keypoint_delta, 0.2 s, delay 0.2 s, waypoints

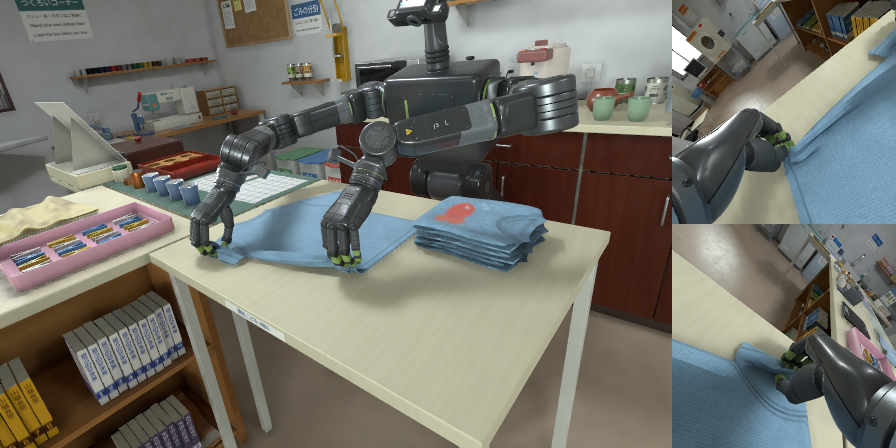R -305 390 809, -3 100 -3, -67 -4 -74, 9, tips 16 41 121, 20 63 124, 4 66 124, -12 65 122, -28 67 109. L -28 366 670, -4 100 -5, 67 6 74, 0, tips 15 -53 119, 24 -56 126, 3 -55 125, -12 -49 122, -28 -51 109. Base. Camera 404, -4 40 91, 99 11 0

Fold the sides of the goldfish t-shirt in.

R500502500497499497503500504t500501500i500498500m500498500r500498500l500498500 L500500500501500500501500500t504477486i495522490m501511494r500499500l500500500
